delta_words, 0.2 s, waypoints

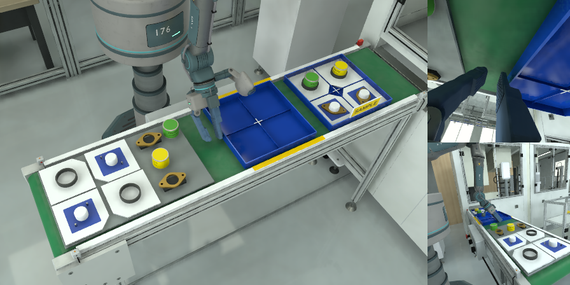R 53 999 828, 27 84 -48, 88 0 48, 24. Camera 1030, 3 78 62, 100 -4 0

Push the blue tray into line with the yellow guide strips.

R right 3 down 8 away 1 tipaway 0
